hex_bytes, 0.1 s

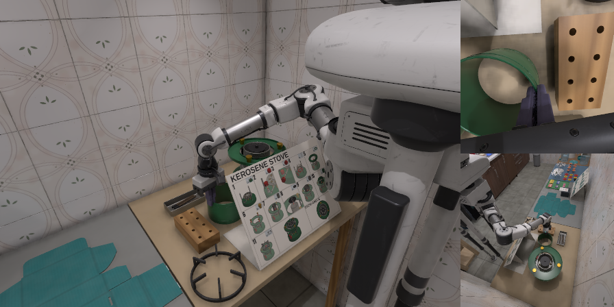R -97 578 757, 0 100 0, -69 0 -73, 3. Base. Camera 671, -2 45 89, 100 5 0

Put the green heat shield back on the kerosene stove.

80080079D800800800FFE800800800
